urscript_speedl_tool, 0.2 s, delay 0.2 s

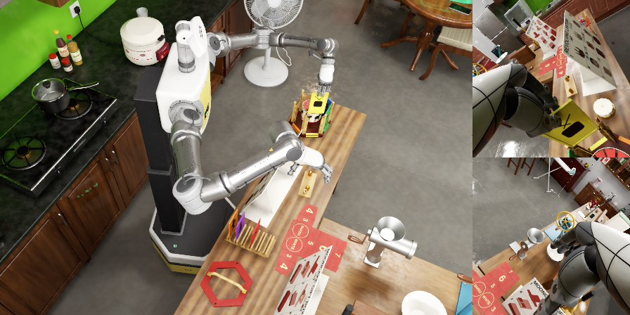R 264 1255 877, 0 100 0, 99 0 -13, 104, tips 9 -10 133, 25 112 135, 6 113 135, -11 113 131. L 439 1573 1588, 0 100 -8, 11 8 99, 0, tips 17 -41 134, 25 -58 136, 6 -56 135, -11 -47 60. Base. Camera 1898, 1 80 60, 100 -1 0

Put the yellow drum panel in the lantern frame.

speedl(in_tool([0.000, 0.000, 0.000, 0.00, 0.00, 0.00]), a=5) # right
rq_move(0) # right
set_thumb([0.000, 0.000, 0.000]) # right
set_index([0.000, 0.000, 0.000]) # right
set_middle([0.000, 0.000, 0.000]) # right
set_ring([0.000, 0.000, 0.000]) # right
speedl(in_tool([0.000, -0.009, 0.021, 0.00, 0.00, 0.00]), a=5) # left
rq_move(255) # left
set_thumb([0.000, 0.000, 0.000]) # left
set_index([0.000, 0.000, 0.000]) # left
set_middle([0.000, 0.000, 0.000]) # left
set_ring([0.000, 0.000, 0.000]) # left
set_base([0.000, 0.000, 0.00])
